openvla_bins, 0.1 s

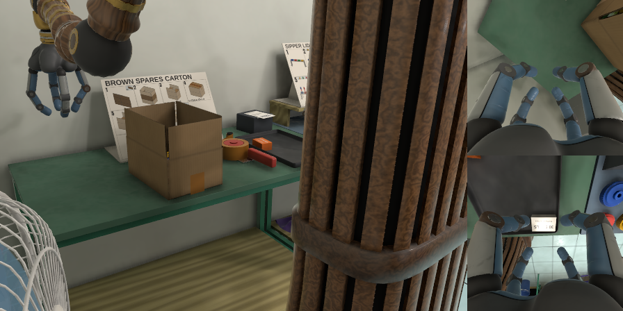R 340 -94 1461, -1 94 33, 97 9 -21, 90, tips 0 -55 179, 55 0 179, 0 55 179, -55 0 179. L -486 -135 1150, -4 92 39, 83 -18 52, 50, tips 0 35 179, 35 0 179, 0 -35 179, -35 0 179. Base. Camera 1296, 1 -94 -33

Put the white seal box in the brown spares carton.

128 129 128 128 128 128 118 128 128 128 128 128 128 128 128 128 128 128 128 128 128 128 128 128 128 66 128 128 128 128 128 128 128 128 128 128 128 128 128 128 128
